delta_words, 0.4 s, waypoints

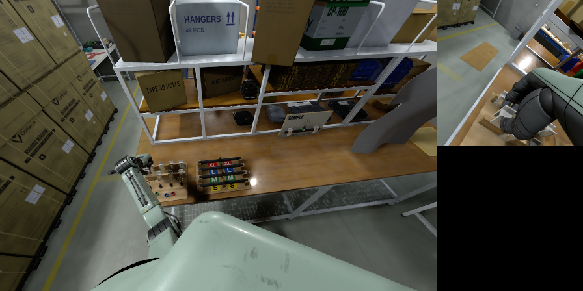R -440 782 489, 0 100 1, -12 -1 99, 17, tips 19 35 148, 31 71 150, 8 72 150, -13 48 73. Base. Head -69 49. Camera 911, 0 75 66, 100 0 0

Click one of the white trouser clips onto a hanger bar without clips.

R right 72 up 45 near 12 tipaway 0 close 14t502518495i498489496m500491496r500501496 B500500500
